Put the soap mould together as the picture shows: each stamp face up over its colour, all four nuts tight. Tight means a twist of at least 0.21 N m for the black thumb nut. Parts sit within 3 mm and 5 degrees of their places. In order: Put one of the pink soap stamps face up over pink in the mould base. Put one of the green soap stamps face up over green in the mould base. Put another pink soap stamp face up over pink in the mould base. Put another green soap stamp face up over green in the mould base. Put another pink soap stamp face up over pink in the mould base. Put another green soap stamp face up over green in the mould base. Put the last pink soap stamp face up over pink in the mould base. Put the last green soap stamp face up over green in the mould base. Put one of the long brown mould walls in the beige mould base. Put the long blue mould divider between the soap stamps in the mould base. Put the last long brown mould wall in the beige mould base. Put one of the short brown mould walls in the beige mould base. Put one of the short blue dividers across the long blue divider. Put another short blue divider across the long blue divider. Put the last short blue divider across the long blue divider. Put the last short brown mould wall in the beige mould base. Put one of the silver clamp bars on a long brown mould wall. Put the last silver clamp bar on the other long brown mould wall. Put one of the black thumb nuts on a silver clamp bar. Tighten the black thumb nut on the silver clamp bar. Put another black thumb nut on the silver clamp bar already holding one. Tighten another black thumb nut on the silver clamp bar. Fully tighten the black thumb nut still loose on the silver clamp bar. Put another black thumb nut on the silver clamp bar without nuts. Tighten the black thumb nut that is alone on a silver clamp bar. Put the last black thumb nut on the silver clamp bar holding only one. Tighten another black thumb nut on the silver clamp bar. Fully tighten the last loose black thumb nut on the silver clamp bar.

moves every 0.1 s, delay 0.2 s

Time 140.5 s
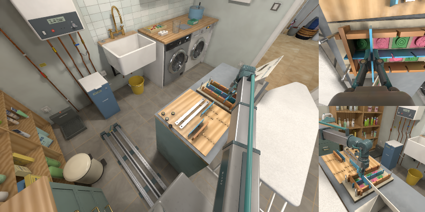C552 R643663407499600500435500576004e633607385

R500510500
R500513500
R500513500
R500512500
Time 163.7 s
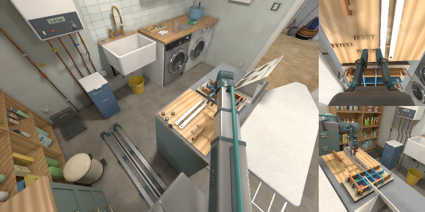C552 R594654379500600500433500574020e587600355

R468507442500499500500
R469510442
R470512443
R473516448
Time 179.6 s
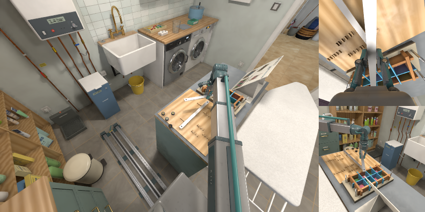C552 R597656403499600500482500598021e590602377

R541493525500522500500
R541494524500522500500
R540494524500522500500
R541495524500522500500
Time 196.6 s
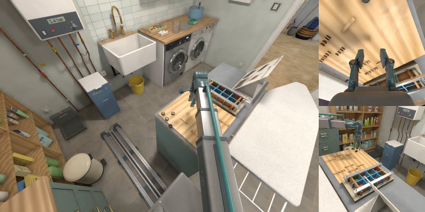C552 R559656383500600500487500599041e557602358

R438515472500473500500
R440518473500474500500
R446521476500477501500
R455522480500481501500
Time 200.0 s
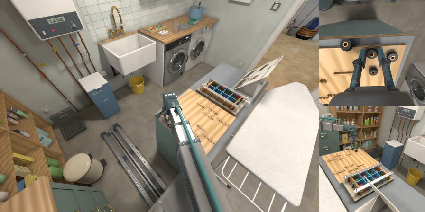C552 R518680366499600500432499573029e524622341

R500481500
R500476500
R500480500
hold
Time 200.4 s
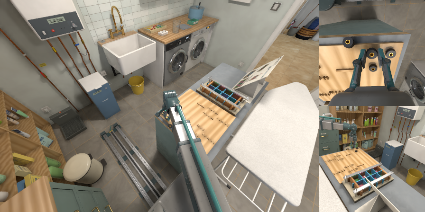C552 R518675366499600500432499573029e524619341

hold
hold
R508495508500492500500
R517490517500483500500
R531486530500470500500
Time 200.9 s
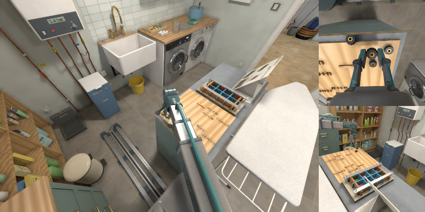C552 R518671366499600500432499573029e524615341

R541485539500461499500
R548485546500455499500
R551485549500452499500
R553485550500450500500
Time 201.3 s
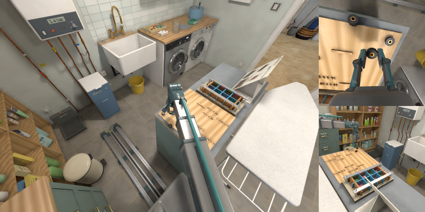C552 R527667374499600500414499551029e531612350

R553486550501449500500
R553487551501449500500
R553488551501449499500
R553488551501449499500
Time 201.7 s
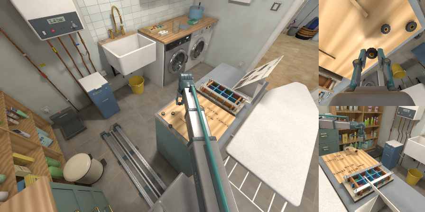C552 R545662391499600499400499495029e546607367

R553488551501449499500
R553488550500449500500
R553489550500449500500
R553490551500448500500
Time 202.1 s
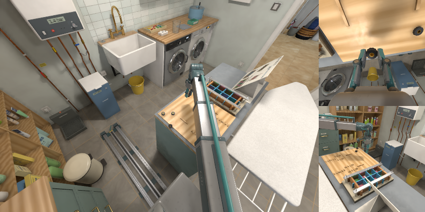C552 R563658409499600500421500439029e561603384

R553491551501448500500
R553491551501448499500
R553491551501449499500
R553492551501449499500
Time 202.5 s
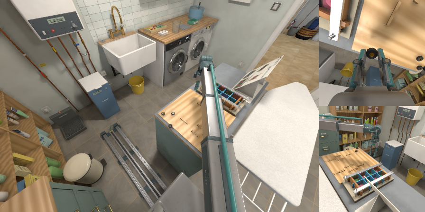C552 R581654426499600499470499404029e578600402

R553493551501449500500
R553494551501449500500
R553495550501449500500
R549498547500453500500
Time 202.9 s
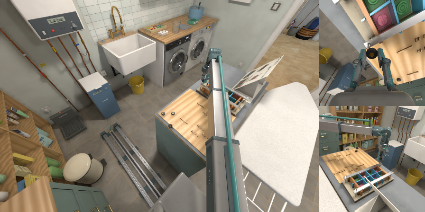C552 R600651444500600500530500405029e595597420

R543501541500458499500
R533505532500467499500
R523508523501476499500
R514507513501486500500
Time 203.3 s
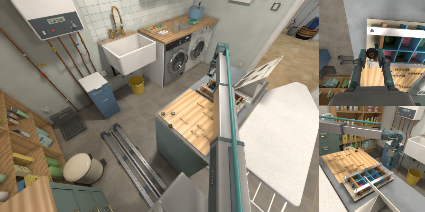C552 R615650458499600500573500432029e611596436

hold
hold
hold
hold
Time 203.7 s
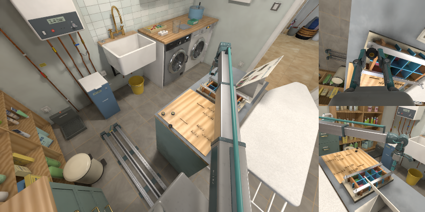C552 R624653466500600500589500455029e616598442

hold
R499504499
R498508499
R498509499
R499505500
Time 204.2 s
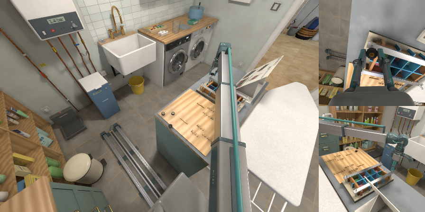C552 R623653466500600501589500455029e616598442

hold
hold
R501502500
R501504500
R501506500
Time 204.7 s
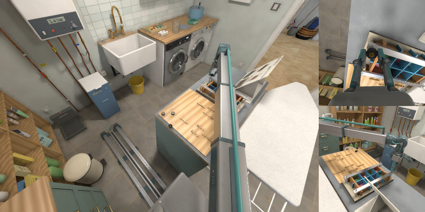C552 R623655466500600501589500455029e616600442

R500506500
R500506500
R500505500
R500505500
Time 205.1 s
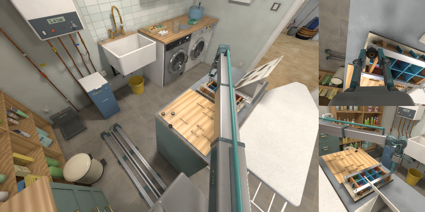C552 R623657466500600501589500455029e616601442

hold
hold
hold
hold
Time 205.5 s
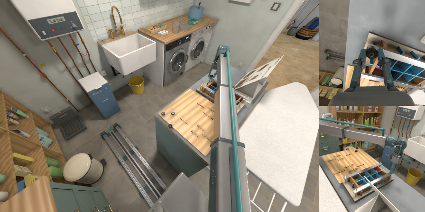C552 R623658466500600501589500455029e616603442

R500502500
R500505500
R500507500
R500507500500504500500
R500504500500524500500
R500502500500547500500
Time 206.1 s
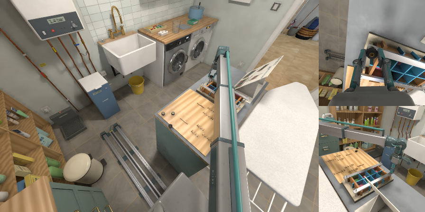C552 R623660466500600501589500455029e616604442

R500502500499564500500
R500502500500570500500
R501502500500571501500
R501502500500571501500
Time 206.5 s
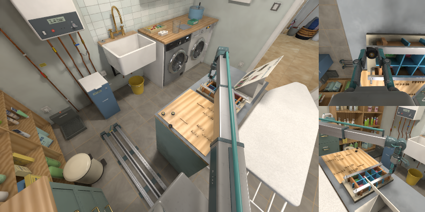C552 R623660466500600501570500428029e616605442

R501502500500572501500
R501501499500572500500
R501501499499572500500
R501501499499571500500
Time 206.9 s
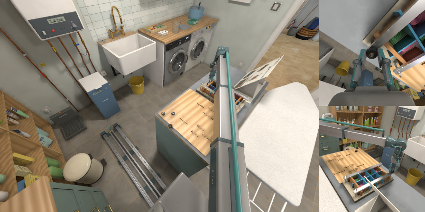C552 R623660466500600500483500401029e616605442

R501501499499572500500
R500502499500572500500
R500502498500572500500
R500502498500571501500
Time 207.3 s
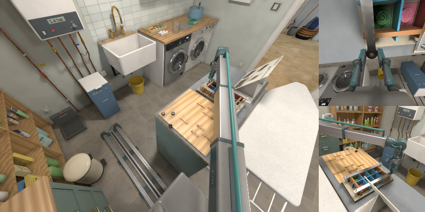C552 R623660466500600500421500439029e616605442

R500502498499571501500
R500502498499572501500
R500502498499572501500
R500502498500572501500
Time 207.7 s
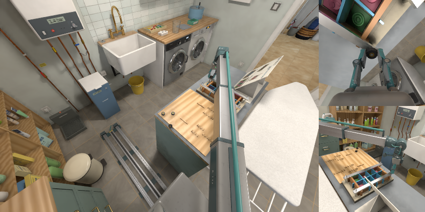C552 R623660466500600501404500529029e616605442

R499502499500572501500
R499502499500572501500
R499502499500572501500
R499501499500571501500
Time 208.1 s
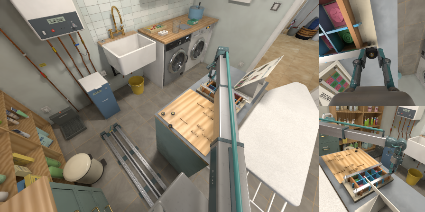C552 R623660466500600500459500591029e616605442

R499501499500571501500
R499501499500571501500
R499501500500572500500
R499501500500572500500
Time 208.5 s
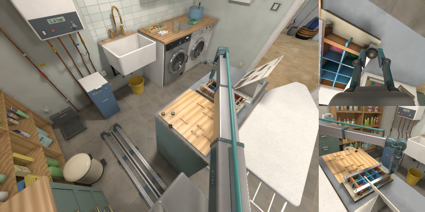C552 R623660466500600500541500591029e616605442

R499502500500572500500
R500502500500567500500
R500501500500548500500
hold
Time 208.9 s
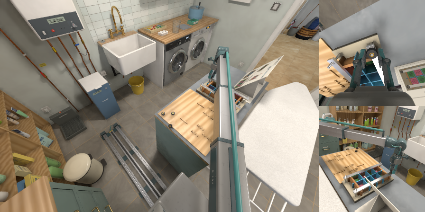C552 R623661466500600500596500529029e616605442

hold
hold
hold
R500501500500495500514
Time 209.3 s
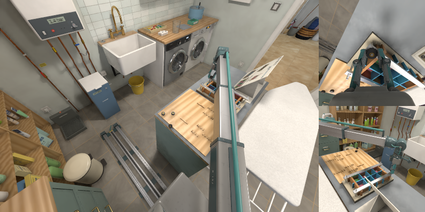C552 R623661466500600500599500488029e616605442

R500501500500488500512
R500501500500470500500
R500501500500452500500
R500500500500440500500
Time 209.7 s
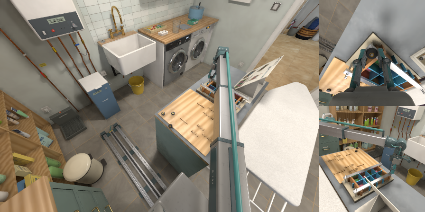C552 R623661466500600500600500495031e616605442

R500500500500435500500
R500500500500434500500
R500500500500434500500
R500499500500435500500
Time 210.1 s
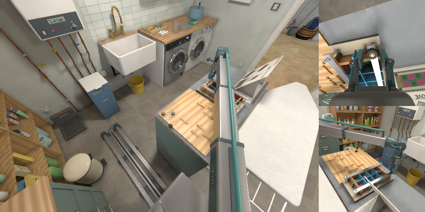C552 R623661466500600500580500560041e616605442

R500499500500435500500
R500500500500434500500
R500500500500434500500
R500500500500434500500
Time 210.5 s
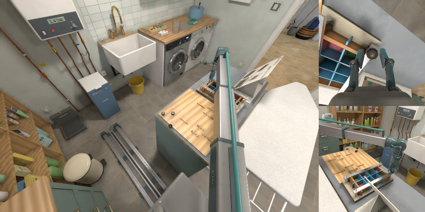C552 R623661466500600500515500599041e616605442

R500500500500434500500
R500500500500434500500
R500500500500434500500
R500500500500435500500
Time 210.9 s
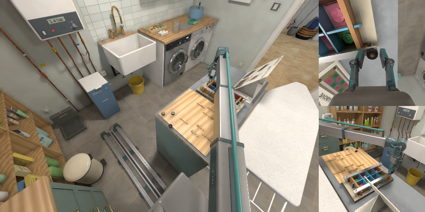C552 R623661466500600500440500580041e616605442

R500500500500435500500
R500500500500435500500
R500500501500434500500
R500500501500434500500
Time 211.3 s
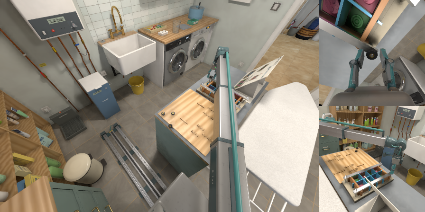C552 R623661466500600500401500515041e616605442

R500500500500434500500
R500499500500434500500
R500499500500434500500
R500499500500434500500
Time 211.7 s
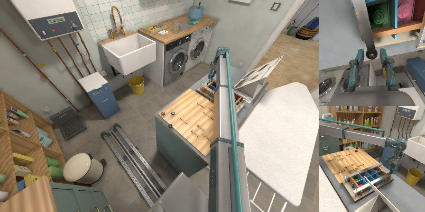C552 R623661466500600500419500441041e616605442

R500500500500435500500
R500500500500435500500
R500500500500435500500
R500500500500434500500
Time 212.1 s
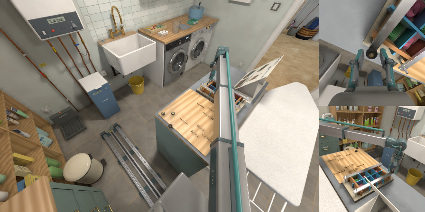C552 R623660466500600500484500401041e616605442

R500500500500434500500
R500500500500434500500
R500500500501438500500
R500500500500456501500
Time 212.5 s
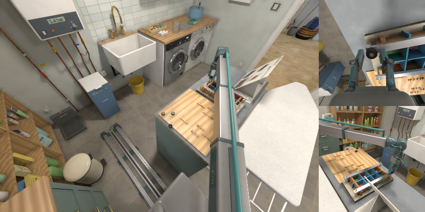C552 R623660466500600500559500419041e616605442

R500500500500477501500
hold
hold
hold
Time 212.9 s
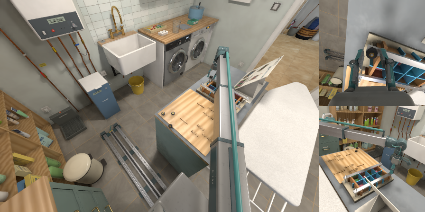C552 R623660466499600500590500456041e616605442

R500500500500505500460
R500500500500513500500
R500500500500530499500
R500500500500548499500
R500500500500560500500
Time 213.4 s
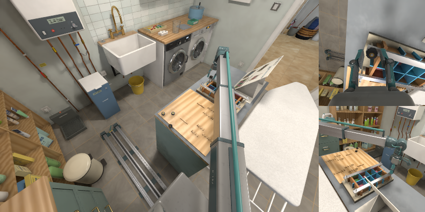C552 R623660466499600500587501451041e616605442

R500500500500565500500
R500500500500565500500
R500500500500565500500
R500500500500566500500
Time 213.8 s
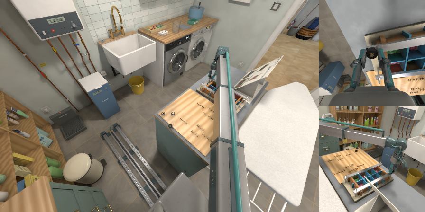C552 R623660466500600500542500409029e616605442

R500500499499566500500
R500500499499566500500
R500500499499566500500
R500500499499566500500
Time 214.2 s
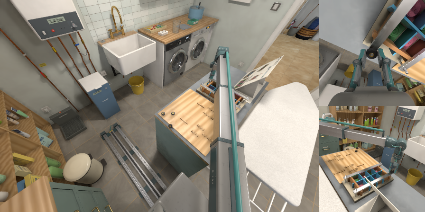C552 R623660466500600500466500406029e616605442

R500500499499566500500
R500500499499566500500
R500500499500566500500
R500500499500566501500
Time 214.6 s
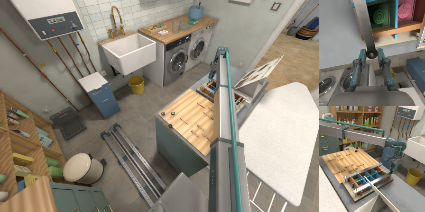C552 R623660466500600500410500457029e616605442

R500500499500565501500
R500500499499565501500
R500500499500566501500
R500500499500566501500
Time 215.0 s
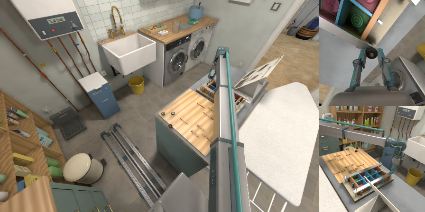C552 R623661466500600500403500524029e616605442

R500500499500566501500
R500500499500566501500
R500500499500566501500
R500500499500566500500
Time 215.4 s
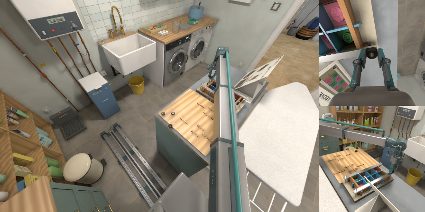C552 R623661466500600500456500590029e616605442

R500500499500566500500
R500500499500566500500
R500500500500566500500
R500500500500565500500
